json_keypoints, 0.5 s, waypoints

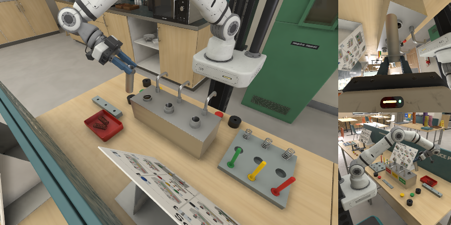R 590 -121 283, -33 69 -64, -91 -42 2, 31. Base. Camera 903 322 556, -55 -46 -70, -63 78 -2
{"arm": {"points": [629.4, -204.3, 360.2, 613.2, -110.7, 282.6, 566.4, -132.3, 283.4]}, "base": [0.0, 0.0, 0.000]}

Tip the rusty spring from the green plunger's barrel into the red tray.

{"arm": {"points": [650.3, -216.4, 369.7, 636.6, -150.1, 270.1, 617.5, -156.8, 270.3]}, "base": [-0.1, 0.0, 0.000]}
